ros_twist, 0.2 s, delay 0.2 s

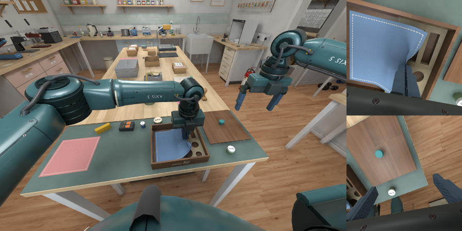R 425 -370 164, 0 -1 -100, -19 -98 1, 110. L 418 -112 52, 1 1 -100, -1 -100 -1, 2. Base. Camera 113 -13 438, 75 -12 -66, -16 -99 0

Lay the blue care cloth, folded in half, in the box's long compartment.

right_twist: {linear: {x: 0.000, y: 0.000, z: 0.000}, angular: {x: 0.00, y: 0.00, z: 0.00}}
right_gripper: {position: 0.110}
left_twist: {linear: {x: -0.001, y: 0.108, z: 0.036}, angular: {x: -0.36, y: 0.00, z: 0.00}}
left_gripper: {position: 0.000}
cmd_vel: {linear: {x: 0.000, y: 0.000}, angular: {z: 0.00}}
